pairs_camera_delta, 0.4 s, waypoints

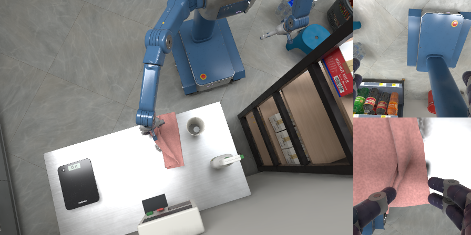R -116 53 1341, 4 22 97, -92 40 -5, 40, tips 0 -29 145, 12 28 147, -12 28 147. L 534 -452 1467, -7 -6 100, -96 29 -5, 126, tips 0 75 145, 12 -74 147, -12 -74 147. Camera 1396, 0 -18 -98

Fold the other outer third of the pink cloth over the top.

R: position x=-14 y=-9 z=+23 rotation rx=+3.0 ry=-0.6 rz=-1.3 thumb thumb_x=+0 thumb_y=+0 thumb_z=+0 index index_x=+0 index_y=+0 index_z=+0 middle middle_x=+0 middle_y=+0 middle_z=+0 | L: position x=+0 y=+0 z=+0
